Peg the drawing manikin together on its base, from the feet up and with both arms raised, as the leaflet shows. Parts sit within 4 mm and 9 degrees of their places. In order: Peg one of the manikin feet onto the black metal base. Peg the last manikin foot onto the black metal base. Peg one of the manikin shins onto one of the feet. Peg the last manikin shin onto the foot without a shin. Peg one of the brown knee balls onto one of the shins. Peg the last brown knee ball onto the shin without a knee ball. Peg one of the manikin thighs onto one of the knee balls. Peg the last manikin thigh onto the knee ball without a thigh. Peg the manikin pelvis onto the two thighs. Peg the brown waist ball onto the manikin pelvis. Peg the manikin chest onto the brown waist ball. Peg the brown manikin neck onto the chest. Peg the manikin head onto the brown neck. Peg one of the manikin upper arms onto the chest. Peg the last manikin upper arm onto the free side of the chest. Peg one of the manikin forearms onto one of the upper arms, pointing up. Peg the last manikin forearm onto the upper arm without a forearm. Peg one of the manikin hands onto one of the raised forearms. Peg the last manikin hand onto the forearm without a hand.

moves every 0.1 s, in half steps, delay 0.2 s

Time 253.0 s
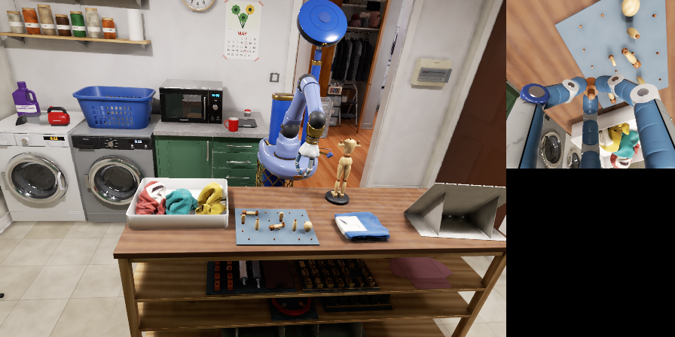C527 R575655557492600497423492436010t500487646i513507646m490506646e578570635

R575452553504486499500
R573448555504488501500
R573448555504488501500
R573448553504486499500
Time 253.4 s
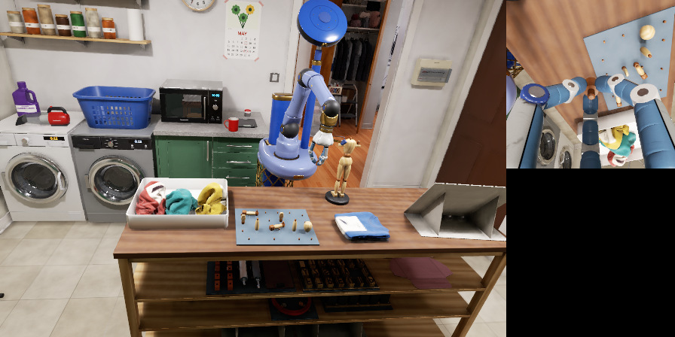C527 R592645569492600498430493429010t500487646i513507646m490506646e580565647

R574450551504488499500
R572450551504488499500
R573450553504486499500
R575450553504486499500
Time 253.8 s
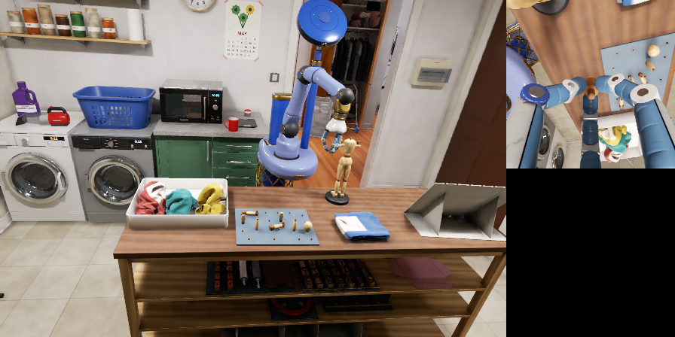C527 R608633581493600499438495422010t500487646i513507646m490506646e580563655

R573450553504488501500
R572450551504488501500
R562458545504490499500
R549468537502492498500
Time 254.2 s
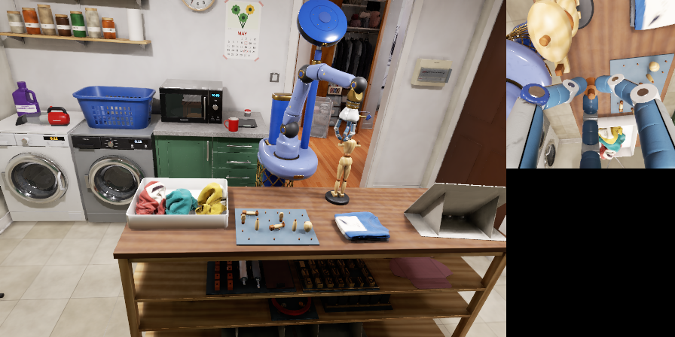C527 R624622593492600500446496416010t500487646i513507646m490506646e582562659

R537486527502494498500
R525504520
R513516508
R504518503
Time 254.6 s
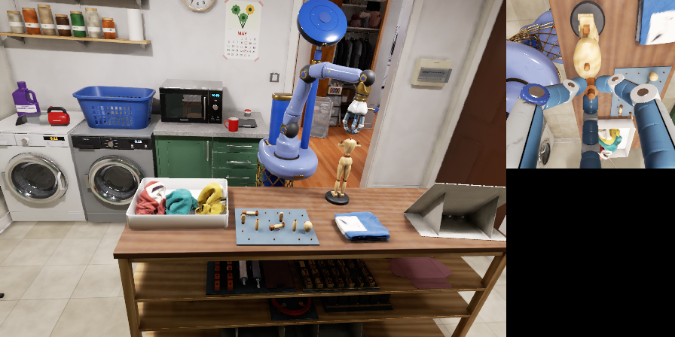C527 R634617601493600501451498413010t500487646i513507646m490506646e584563660

R498512502
hold
Rt501506497i491495495
hold
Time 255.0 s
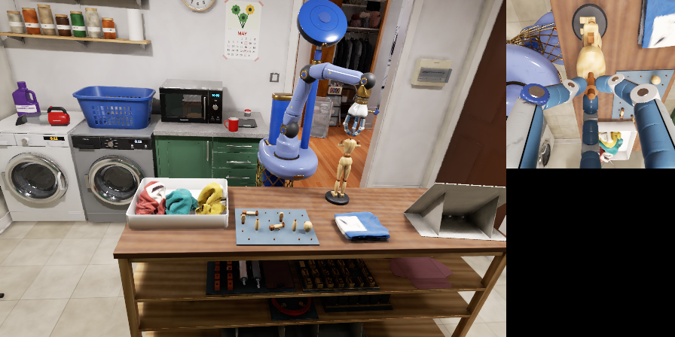C527 R635620602493600502451498413010t500487646i513507646m490506646e584563660

hold
R500502500498500498500
R500506502497500495500
R500506502497500495500
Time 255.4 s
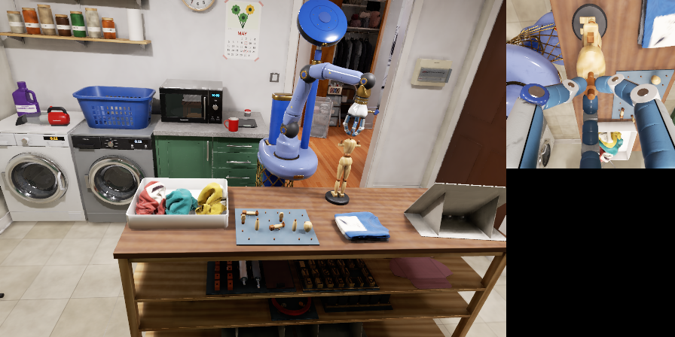C527 R635620602494600501451498413010t500487646i512507646m490506646e584562660

R502506502
R502510500
R502510500
R500506500
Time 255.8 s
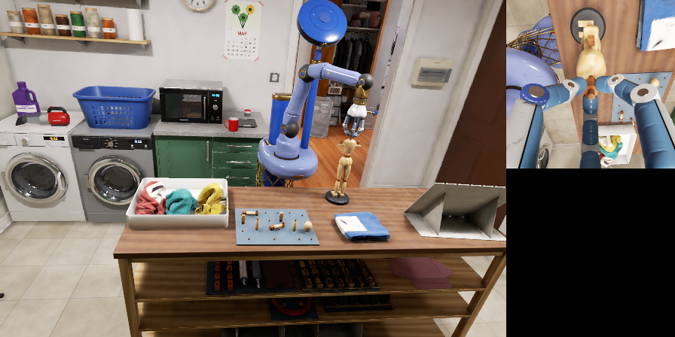C527 R636622602496600500451498413010t500487646i512507646m490506646e583562662

hold
hold
R500506500
R500512502t501505497i494496496m505497497
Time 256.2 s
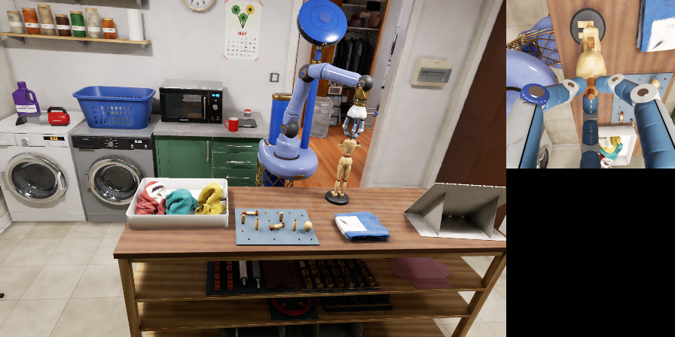C527 R636623602496600500451498413010t500487646i512507646m490506646e583562662

Rt500502499i498499499m502499499
R500502500t500499500i501500500m499500500
Ri501501500m499501500
Rt500498500i502501500m499501500
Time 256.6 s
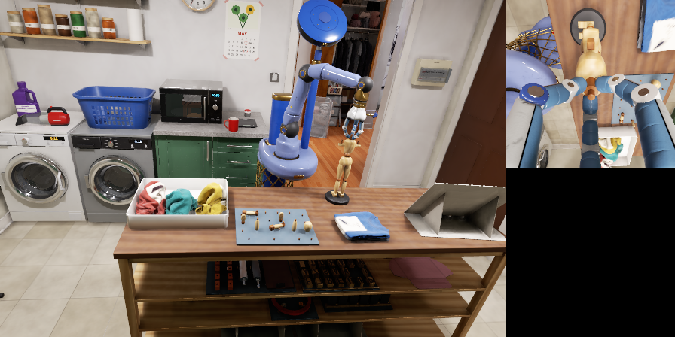C527 R636625602496600500451498413011t500486646i513507646m489506646e583562662

Rt500497500i502501500m498501500
Rt500495500i504502500m495503500
Rt500495500m495503500
hold
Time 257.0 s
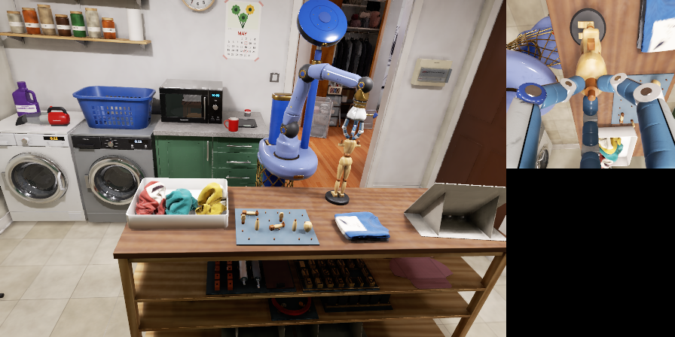C527 R636625602496600500451498413016t500483646i515508646m487507646e583562662

Rm497502500
Ri501501500
hold
hold
R500484500
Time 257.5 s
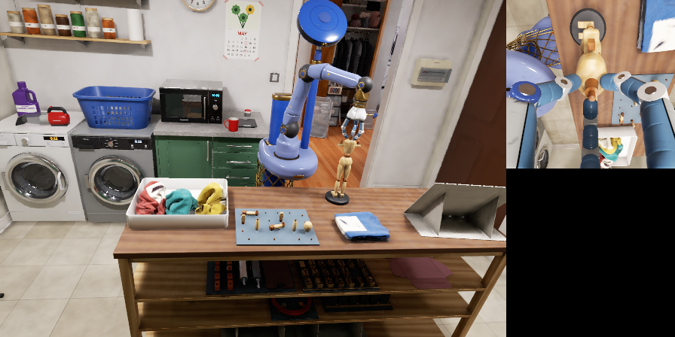C527 R636625602496600500451498413026t500479646i518510646m482510646e583562662

R498464500
R498444498
R495434493t500496501i503502501m497502501
R483450477502504500500t500490501i508505501m492505501
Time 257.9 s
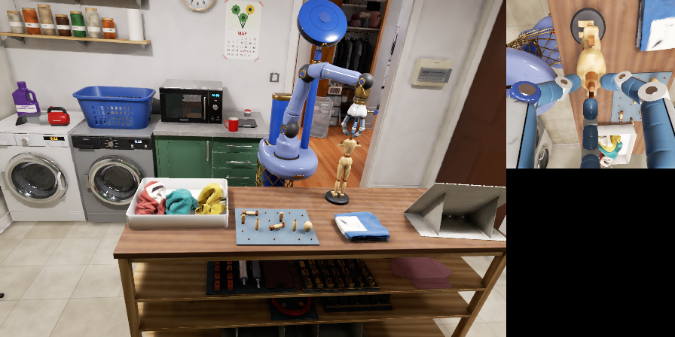C527 R636619602496600499451498413026t500479646i519511646m481510646e583562662

R469474461500508500500t500488500i510506500m490506500
R463510450500510500500t500491500
R459538446500510500500
R455554435500512500500m498501500
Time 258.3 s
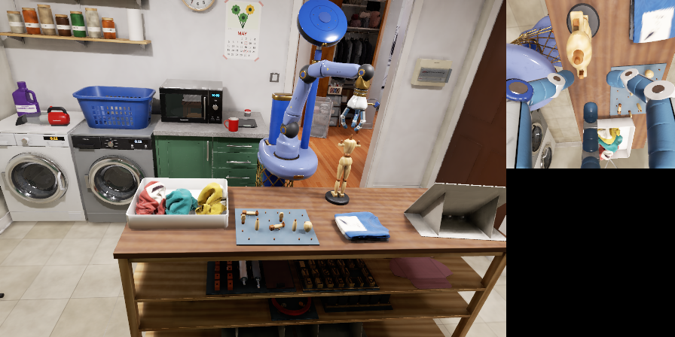C527 R631611596497600500447498415045t500469647i526515647m474515647e583563659

R451560430498512498500
R449562430498512498500
R451564434498512500500
R453566435498512500500
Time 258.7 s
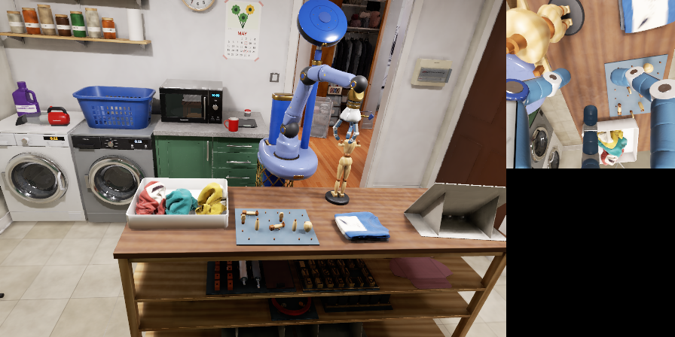C527 R621623582498600501440499420051t500466647i529517646m471516646e584564654

R455568435498512500500
R455570435498514500500
R455572435498514500500
R456574437498512498500
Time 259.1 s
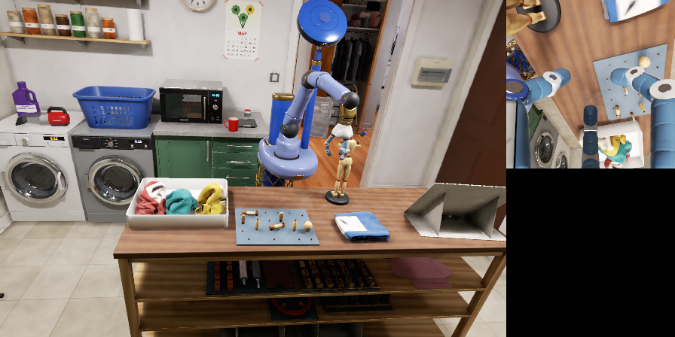C527 R610638567498600501432499426051t500466647i529517646m471516646e585567644

R458576440498512498500
R456576439496512499500
R456576441496512499500
R456576441498512498500
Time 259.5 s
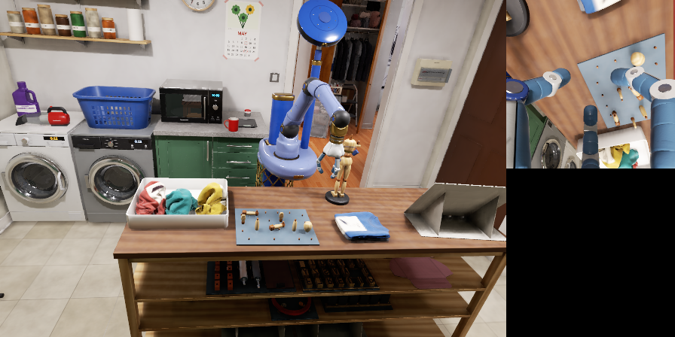C527 R600655553499600501425500433051t500466647i529517646m471516646e585574632

R456576439498512498500
R456580439498512500500
R459580444498512500500
R461574446498512500500
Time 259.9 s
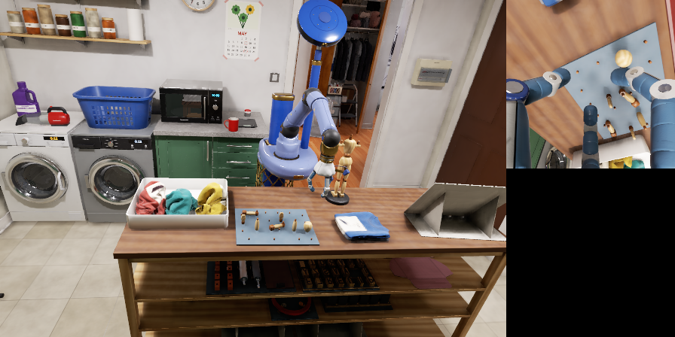C527 R590672540500600501419500441051t500466647i529517646m471516646e584584618

R467568451496512499500
R475564462496508499500
R483556475498504500500
R491544489
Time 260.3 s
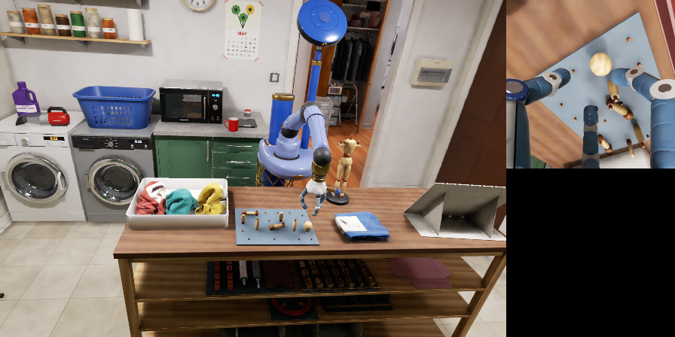C527 R582689529500600501414500448051t500466647i529517646m471516646e581598606

R498530498498502500500
R500514502
hold
hold
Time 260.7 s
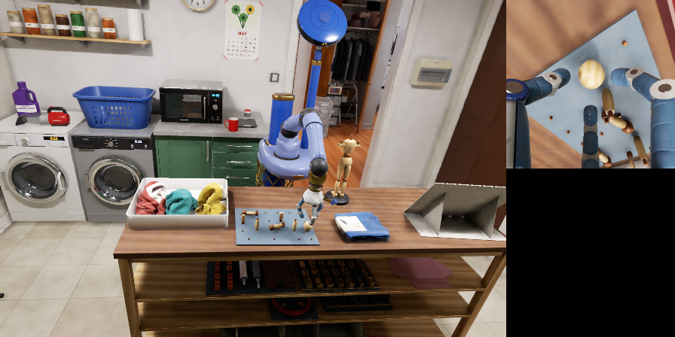C527 R580697527500600501414500450051t500466647i529517646m471516646e580604602

hold
hold
R500508498
R500520498
R500532500
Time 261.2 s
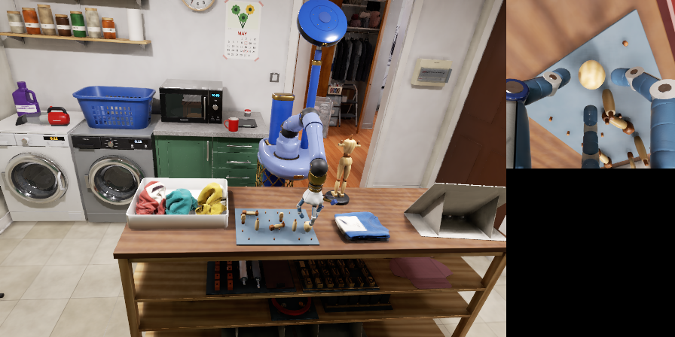C527 R580698527500600500414500450051t500466647i529517646m471516646e580604602

R498540500
R498534500
R500520500
hold
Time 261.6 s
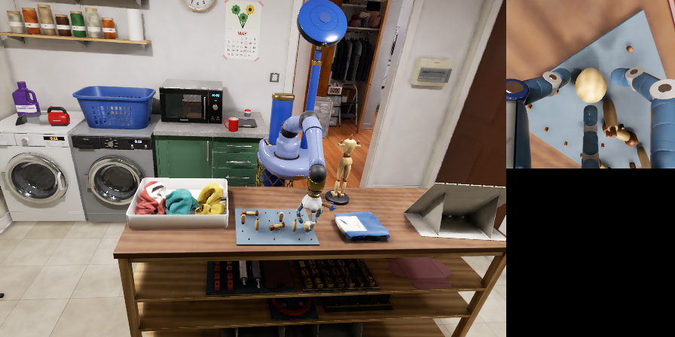C527 R580705526500600500414500450051t500466647i529517646m471516646e580608600

hold
Rt500503500i498499500m502499500
Rt500509500i493496500m507496500
Rt500505500i491495500m508495500
Rt500505500i496498500m504498500
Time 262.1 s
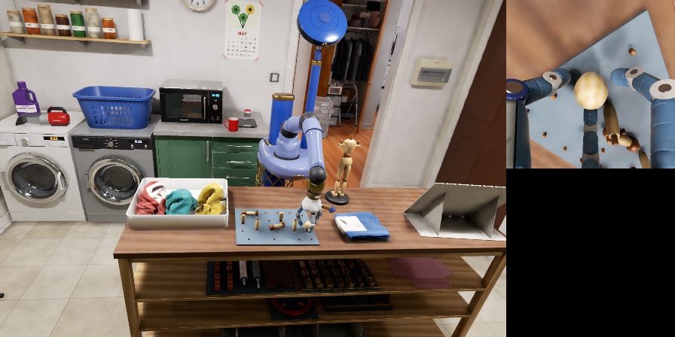C527 R580707526500600500414500450050t500467647i529517646m471516646e580609600

Rt500504500i496498500m504498500
Rt500505499i497498499m503498499
Rt500507498i493495497m508496497
Rt500507497i491494496m509495496
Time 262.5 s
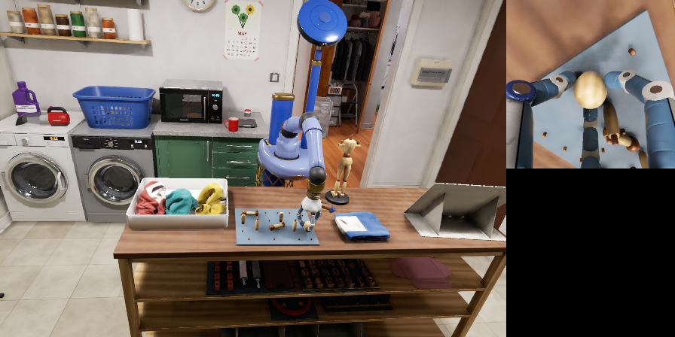C527 R580707526500600500414500450036t500474647i522513647m478513647e580609600

Rt500508497i490494496m510494496
R500496500
R500492500
R500486500
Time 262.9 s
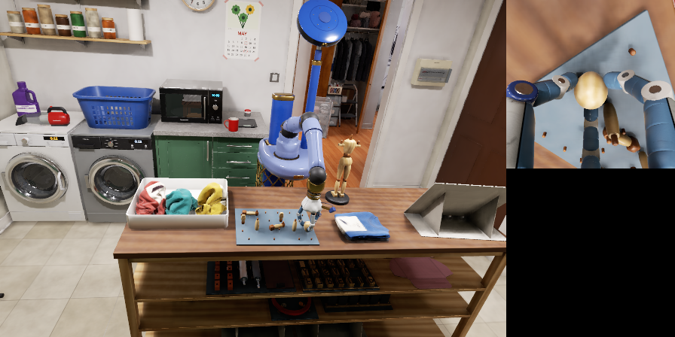C527 R580707526500600500414500450032t500476646i521512646m480512646e580609600

R500480500
R500470500
R500462500
R500464500
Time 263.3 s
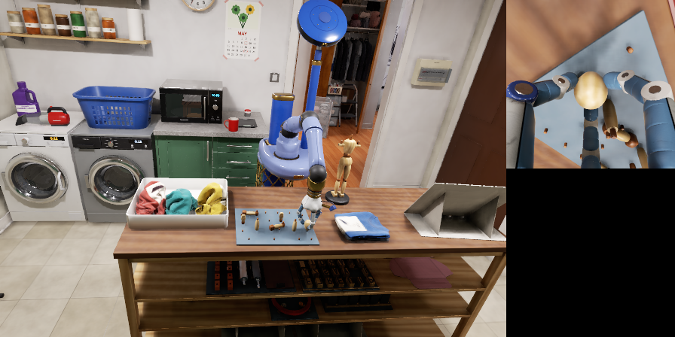C527 R580704526500600500414500450032t500476646i521512646m480512646e580607600

R500470500
R500482500
hold
hold
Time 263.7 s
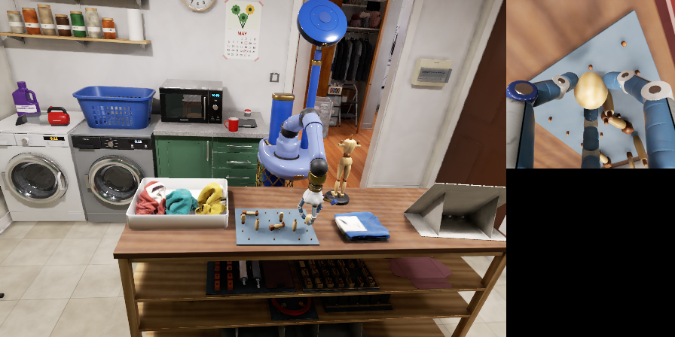C527 R580696526500600500414500450032t500476646i521512646m480512646e580604602

R505490509
R512476518
R524456534
R533442549i490496496m508494496
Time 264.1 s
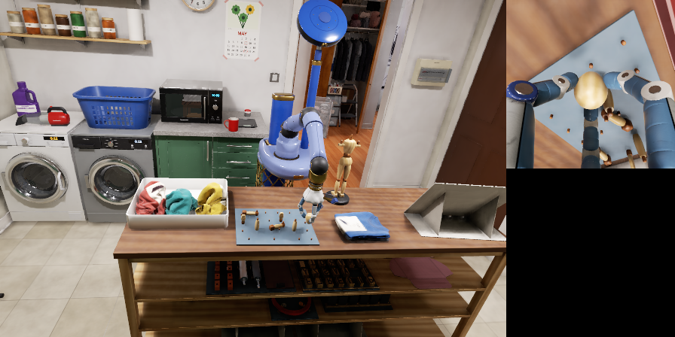C527 R581695527500600500414500450032t500476646i521512646m480512646e580603603

R536432558
R538426560
R540424560
R542426560
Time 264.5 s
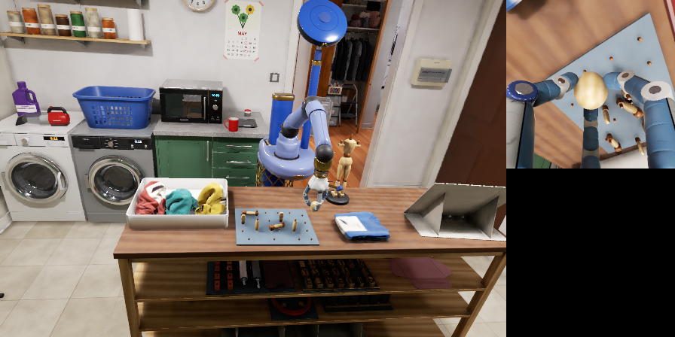C527 R587683537500600499413500450032t500476646i521513646m479512646e583590612

R542428558
R543428557
R544426557
R546426557
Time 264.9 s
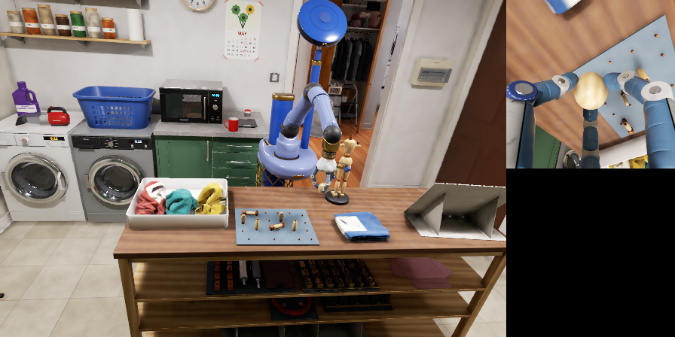C527 R596667550500600499414500450032t500476646i520513646m479512646e586577626

R544426557
R543426555
R543426557
R543426557
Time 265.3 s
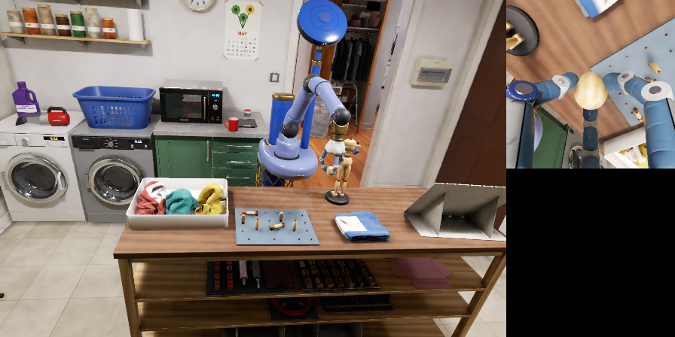C527 R606651562500600499414500450032t500476646i520513646m479512646e586570639

R543426557
R543428555
R543428557t500508497i491494496m509495496
R543428557
